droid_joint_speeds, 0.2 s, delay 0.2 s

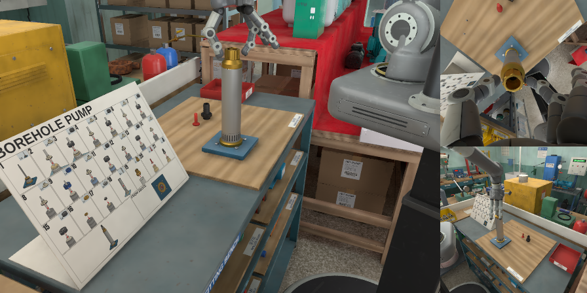R joints 7 11 30 115 -26 67 124, 478 146 324, -2 -3 -100, -43 -90 3, 53, tips 0 -40 176, 30 116 164, 0 37 178, -30 117 163. Torso joints 880. Base. Camera -238 860 546, 65 -60 -47, -68 -73 0

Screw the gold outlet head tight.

[0.41, 0.00, 0.46, 0.04, -0.09, -0.05, -1.77, 0.65, 0.000, 0.000, 0.000, 0.000, 0.000, 0.000, 0.000, 0.000, 0.000, 0.000, 0.006, -0.002, -0.002, 0.000, 0.000, 0.00]
